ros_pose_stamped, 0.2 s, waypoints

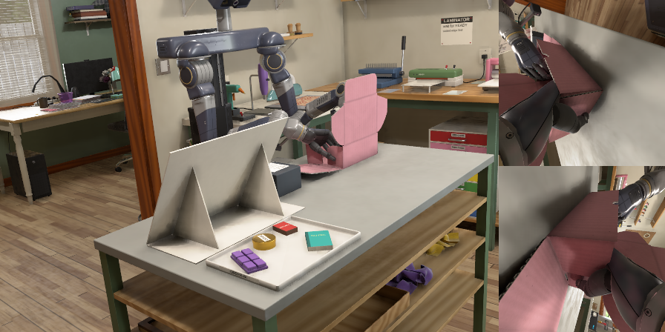R 545 2 886, 78 3 -63, -4 100 0, 0, tips 12 38 124, 21 51 125, 4 51 124, -13 49 122, -28 49 110. L 488 223 872, 56 13 -82, 3 98 17, 5, tips 15 -39 122, 20 -59 125, 4 -58 123, -12 -56 122, -27 -58 109. Base. Camera 1661 -1440 1385, -71 65 -27, 69 71 -9
right_pose: {position: {x: 0.5450, y: 0.0018, z: 0.8856}, orientation: {x: -0.016, y: 0.903, z: 0.006, w: 0.429}}
right_gripper: {position: 0.0000}
right_thumb: {thumb_x: 0.0121, thumb_y: 0.0384, thumb_z: 0.1239}
right_index: {index_x: 0.0205, index_y: 0.0510, index_z: 0.1251}
right_middle: {middle_x: 0.0039, middle_y: 0.0510, middle_z: 0.1243}
right_ring: {ring_x: -0.0134, ring_y: 0.0493, ring_z: 0.1225}
right_little: {little_x: -0.0278, little_y: 0.0493, little_z: 0.1095}
left_pose: {position: {x: 0.4881, y: 0.2231, z: 0.8715}, orientation: {x: 0.040, y: 0.952, z: 0.079, w: 0.292}}
left_gripper: {position: 0.0050}
left_thumb: {thumb_x: 0.0154, thumb_y: -0.0385, thumb_z: 0.1222}
left_index: {index_x: 0.0203, index_y: -0.0590, index_z: 0.1246}
left_middle: {middle_x: 0.0040, middle_y: -0.0581, middle_z: 0.1233}
left_ring: {ring_x: -0.0122, ring_y: -0.0564, ring_z: 0.1217}
left_little: {little_x: -0.0272, little_y: -0.0584, little_z: 0.1094}
base: {forward: 0.0000, left: 0.0000, turn_left: 0.000}

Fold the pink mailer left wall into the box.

right_pose: {position: {x: 0.5458, y: 0.0016, z: 0.8828}, orientation: {x: -0.014, y: 0.900, z: 0.006, w: 0.436}}
right_gripper: {position: 0.0002}
right_thumb: {thumb_x: 0.0121, thumb_y: 0.0374, thumb_z: 0.1239}
right_index: {index_x: 0.0205, index_y: 0.0531, index_z: 0.1251}
right_middle: {middle_x: 0.0039, middle_y: 0.0529, middle_z: 0.1243}
right_ring: {ring_x: -0.0134, ring_y: 0.0513, ring_z: 0.1225}
right_little: {little_x: -0.0279, little_y: 0.0513, little_z: 0.1095}
left_pose: {position: {x: 0.4882, y: 0.2228, z: 0.8652}, orientation: {x: 0.042, y: 0.952, z: 0.079, w: 0.293}}
left_gripper: {position: 0.0000}
left_thumb: {thumb_x: 0.0172, thumb_y: -0.0531, thumb_z: 0.1165}
left_index: {index_x: 0.0201, index_y: -0.0491, index_z: 0.1214}
left_middle: {middle_x: 0.0041, middle_y: -0.0566, middle_z: 0.1228}
left_ring: {ring_x: -0.0122, ring_y: -0.0559, ring_z: 0.1216}
left_little: {little_x: -0.0272, little_y: -0.0582, little_z: 0.1094}
base: {forward: -0.0004, left: 0.0000, turn_left: 0.000}
